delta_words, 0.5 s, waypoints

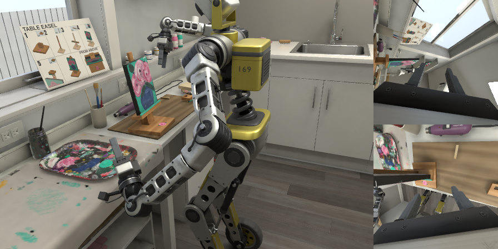R -141 344 1577, -15 91 -39, 12 41 90, 75. L -242 441 856, -41 -52 75, 6 -83 -55, 50. Base. Camera 617, -2 40 92, 100 4 0

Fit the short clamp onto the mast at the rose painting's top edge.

R right 39 down 75 away 60 tipnear 2 cw 35 tipright 20 L right 0 B500500500
